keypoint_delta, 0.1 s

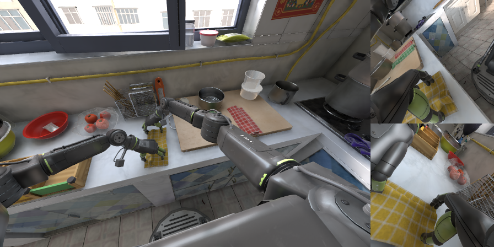R -188 594 467, 1 100 0, -100 1 -4, 70, tips 15 4 124, 24 90 125, 6 90 125, -10 40 66, -21 39 60. L -160 594 292, 5 100 1, -98 5 -17, 75, tips 15 1 124, 24 -89 125, 7 -89 125, -10 -40 66, -22 -39 60. Base. Head -15 48. Camera 610, 0 74 67, 100 0 0

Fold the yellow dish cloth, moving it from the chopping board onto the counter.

R502501499508499501494500500t500496500i500503500m500503500r500500500l500500500 L503501501493501498508499501t500503499i500496500m500496500r500500500l501500499 B500500500 E499500
